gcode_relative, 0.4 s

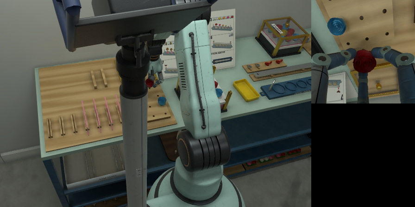R 461 -15 120, 0 0 -100, 72 69 0, 30, tips 0 -21 146, 21 12 146, -20 12 146. Base. Camera -389 317 1030, 60 -26 -75, -32 -94 7

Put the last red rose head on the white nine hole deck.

G91 G1 X-3.9 Y-40.3 Z43.1 A-0.2 B0.3 C0.0 S15.6
